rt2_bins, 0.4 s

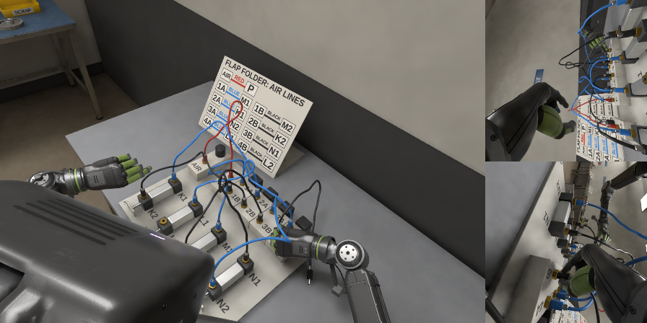R 464 -191 69, 75 37 -56, -41 91 6, 3, tips 14 33 124, 17 57 126, 7 45 62, -10 43 56, -22 42 51. L 503 199 206, 84 -42 -35, 24 85 -47, 17, tips 15 -24 125, 15 -70 125, 7 -44 74, -10 -40 66, -21 -39 59. Base. Camera -16 -129 826, 70 8 -71, 17 -98 6

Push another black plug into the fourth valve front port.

0 119 123 129 128 128 128 218 127 117 129 126 140 128 128 128 130 128 127 130 127 127 131 128 128 128 128 128 128 209 128 128 128 128 128 128 128 128 128 128 128 128 128 128 128 128 128 128
